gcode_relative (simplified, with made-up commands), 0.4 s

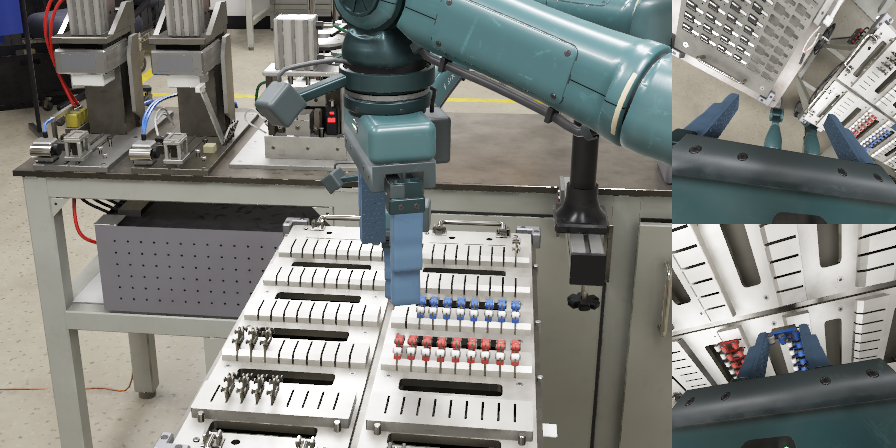R 419 -309 868, 0 0 -100, -32 -95 0, 39. L 530 174 1118, 0 0 -100, 0 -100 0, 110. Base. Camera 681 889 1432, -14 -92 -37, -99 16 -2

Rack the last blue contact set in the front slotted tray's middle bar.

T1 G91 G1 X-8.5 Y-0.6 Z-10.4 A0.0 B0.0 C0.0 S0.2
